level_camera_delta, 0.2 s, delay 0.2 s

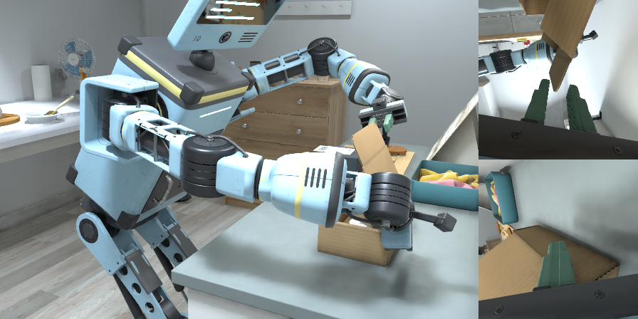R 326 382 863, 42 58 70, -10 80 -59, 0. L 336 228 1112, -35 14 -93, 87 -31 -38, 24. Base. Camera 447, 0 27 96, 100 -1 0

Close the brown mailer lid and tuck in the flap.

R504501508501500500504 L502494477477519486500 B500500500
